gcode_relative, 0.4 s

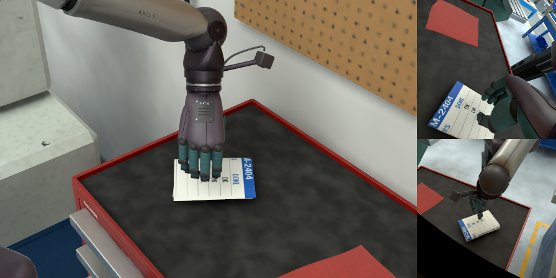R 462 -291 73, 19 0 -98, -98 -10 -19, 25, tips 15 27 124, 21 67 126, 4 67 125, -13 68 122, -28 70 109. Camera -317 -375 720, 79 9 -60, 12 -99 1

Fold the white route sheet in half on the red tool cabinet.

G91 G1 X21.3 Y2.1 Z-11.6 A-1.1 B10.7 C-0.1 S26.0
